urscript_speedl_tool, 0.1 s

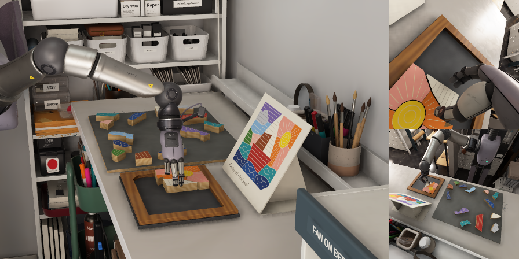R -42 623 1486, 2 96 29, 6 29 -95, 48, tips 12 9 105, 20 70 105, 6 69 105, -8 34 56. Base. Camera 675, 0 32 95, 100 0 0

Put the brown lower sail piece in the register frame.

speedl(in_tool([-0.029, -0.077, -0.043, -0.08, -0.02, 0.44]), a=5)
rq_move(93)
set_thumb([0.000, 0.000, 0.000])
set_index([0.000, 0.000, 0.000])
set_middle([0.000, 0.000, 0.000])
set_ring([0.000, 0.000, 0.000])
set_base([0.000, 0.000, 0.00])
